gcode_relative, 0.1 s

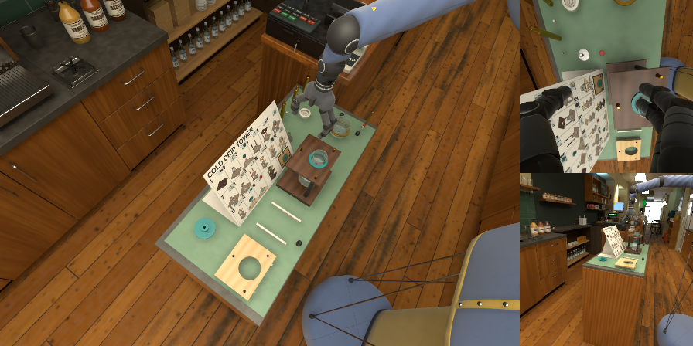R 741 -322 1125, 0 0 -100, -99 17 0, 115, tips 0 -72 177, 15 65 178, -15 65 178. Base. Camera 583 354 1910, 21 -43 -88, -83 -56 8

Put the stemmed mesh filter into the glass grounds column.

G91 G1 X13.5 Y-9.6 Z-3.4 A-0.3 B0.3 C1.7 S97.4
M100 (thumb) 0.0 3.0 0.2
M100 (index) 0.0 -3.5 0.1
M100 (middle) 0.0 -3.4 0.1
